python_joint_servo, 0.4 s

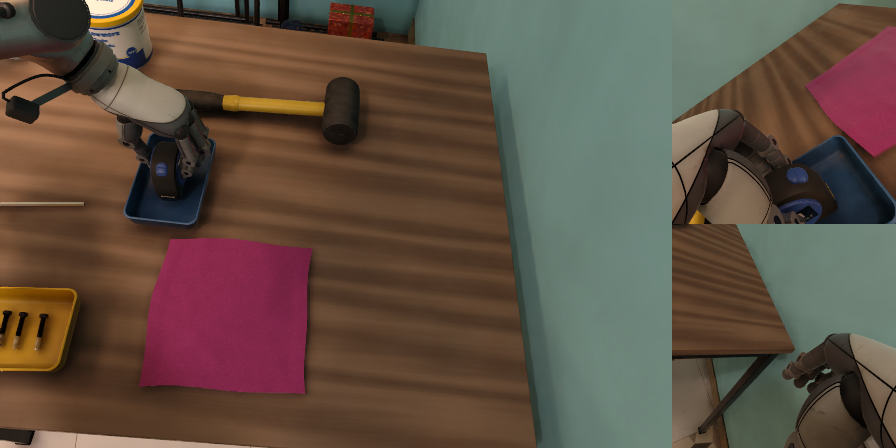R joints 9 -6 -56 125 -29 -112 43, 411 25 941, 0 0 -100, 100 0 0, 104, tips 9 -10 133, 25 112 135, 7 113 135, -11 113 131. L joints 26 69 -33 68 110 -57 -60, 584 590 848, -3 -4 -100, -72 69 0, 26, tips 15 -28 134, 26 -69 136, 6 -70 135, -11 -70 131. Torso joints 793. Camera 459 176 1414, 38 30 -87, 75 -66 9
right.servo_j([0.158, -0.100, -0.978, 2.190, -0.513, -1.946, 0.747])
right.gripper.move(0.104)
right.move_thumb(0.009, -0.010, 0.133)
right.move_index(0.025, 0.112, 0.135)
right.move_middle(0.007, 0.113, 0.135)
right.move_ring(-0.011, 0.113, 0.131)
left.servo_j([0.452, 1.210, -0.569, 1.192, 1.920, -0.993, -1.039])
left.gripper.move(0.026)
left.move_thumb(0.015, -0.028, 0.134)
left.move_index(0.026, -0.069, 0.136)
left.move_middle(0.006, -0.070, 0.135)
left.move_ring(-0.011, -0.070, 0.131)
torso.move(0.793)

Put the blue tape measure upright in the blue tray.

left.servo_j([0.451, 1.207, -0.569, 1.190, 1.918, -0.991, -1.041])
left.gripper.move(0.011)
left.move_thumb(0.015, -0.067, 0.118)
left.move_index(0.022, -0.047, 0.128)
left.move_middle(0.006, -0.058, 0.131)
left.move_ring(-0.011, -0.064, 0.129)
